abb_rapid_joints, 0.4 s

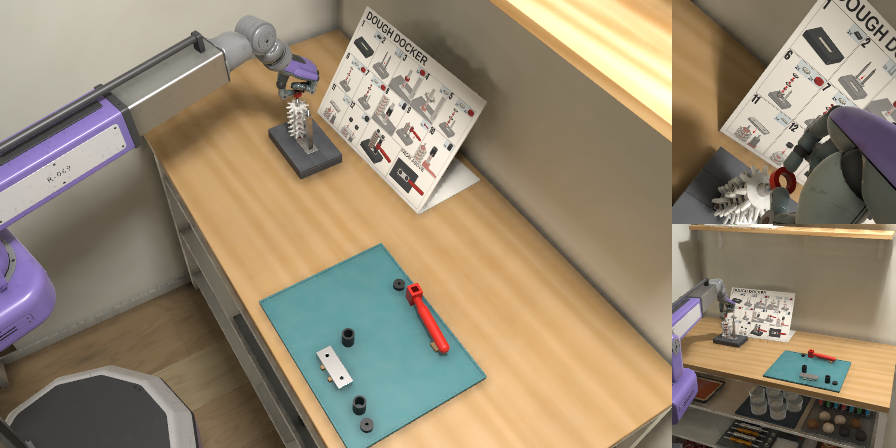R joints 2 93 198 -8 -62 15, 823 -29 156, -8 2 -100, 96 -26 -8, 2, tips 18 31 104, 18 63 105, 7 33 76, -8 29 68, -17 31 61. Torso joints 708. Base. Camera 29 -940 1172, 45 44 -78, 70 -71 0
MoveAbsJ [1.6,93.2,197.6,-8.1,-61.7,15.1], vmax, fine, tool0;
g_MoveTo 1.9;
Set_thumb [17.6,31.0,104.4];
Set_index [18.1,63.0,104.8];
Set_middle [6.7,32.7,75.8];
Set_ring [-7.9,29.2,68.2];
Set_little [-17.4,30.7,61.1];
Set_torso [708.1];
Set_base [0.0,0.0,0.0];

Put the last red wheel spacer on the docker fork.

MoveAbsJ [1.6,92.8,196.9,-8.2,-61.3,15.2], vmax, fine, tool0;
g_MoveTo 0.0;
Set_thumb [17.6,33.0,103.1];
Set_index [18.2,60.0,103.4];
Set_middle [6.6,32.7,75.7];
Set_ring [-8.1,29.2,66.6];
Set_little [-16.1,30.8,62.6];
